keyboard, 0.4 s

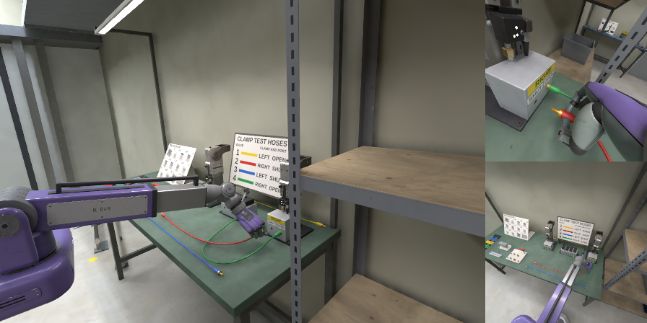R 40 547 942, 23 94 26, 66 5 -75, 0, tips 17 35 105, 19 58 103, 7 32 69, -8 29 64, -17 31 56. Base. Camera 586, -1 24 97, 100 6 0

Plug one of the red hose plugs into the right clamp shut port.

> d5 f4 w4 q1 thumb -1 -10 8 index -3 10 9 middle 0 -1 -1 little -1 0 -2
